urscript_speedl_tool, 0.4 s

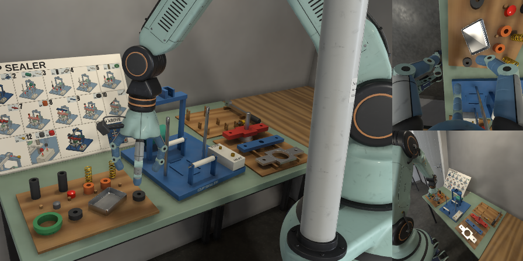R -101 458 734, -4 99 -10, -12 10 99, 79, tips 0 -47 146, 41 24 146, -41 24 147. Base. Camera 571, 3 43 90, 100 -7 0

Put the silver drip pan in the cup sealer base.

speedl(in_tool([0.094, 0.000, 0.057, 0.08, 0.05, 0.68]), a=5)
rq_move(113)
set_thumb([0.000, 0.000, 0.000])
set_index([0.000, 0.000, 0.000])
set_middle([0.000, 0.000, 0.000])
set_base([0.000, 0.000, 0.000])
